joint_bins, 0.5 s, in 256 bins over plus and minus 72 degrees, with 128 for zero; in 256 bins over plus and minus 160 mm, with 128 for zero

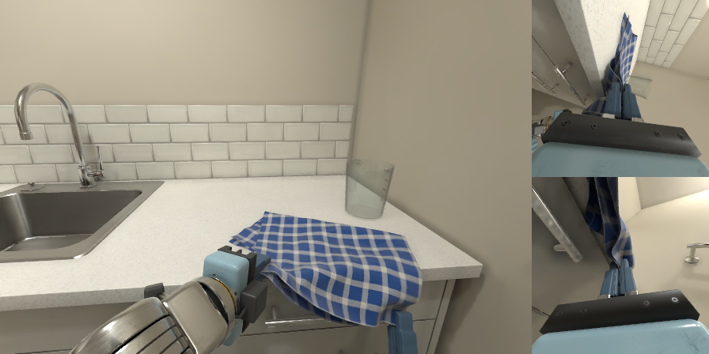R joints -40 80 40 94 -46 -94 78, 251 395 834, 12 54 83, 15 -84 52, 6. L joints -7 -83 21 126 -64 91 -53, -2 411 954, 47 84 -28, 13 24 96, 7. Torso joints 251. Camera -21 95 1201, 9 95 -29, 100 -9 0

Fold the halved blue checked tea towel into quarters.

135 105 130 149 145 149 120 0 128 128 128 128 128 128 128 18 128
